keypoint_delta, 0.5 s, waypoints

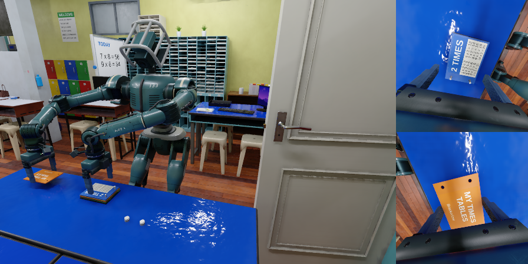R -697 491 782, 0 100 0, -25 0 -97, 89. L -395 476 696, 1 100 0, 26 0 97, 103. Base. Camera 540, 0 33 94, 100 -1 0

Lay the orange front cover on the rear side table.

R483530505498500496500499505 L486527507499500500497500501 B500500500
